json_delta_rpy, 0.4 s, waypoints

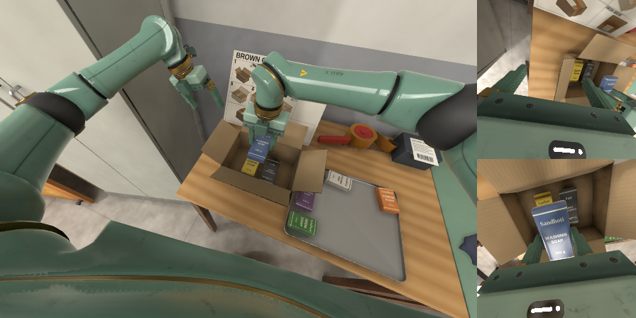R 468 27 183, -1 -1 -100, -14 -99 1, 53. L 562 239 216, 9 -36 -93, -18 -92 34, 110. Base. Camera 135 17 582, 54 14 -83, 25 -97 0

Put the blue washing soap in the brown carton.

{"right": {"position": {"x": 14.1, "y": 32.1, "z": 1.9}, "rotation": {"roll": 0.3, "pitch": -0.5, "yaw": -0.2}, "grip": 0.37}, "left": {"position": {"x": -0.3, "y": 0.0, "z": 0.2}, "rotation": {"roll": -0.1, "pitch": 0.0, "yaw": 0.0}}, "base": {"forward": -0.2, "left": 0.0, "turn_left": 0.0}}
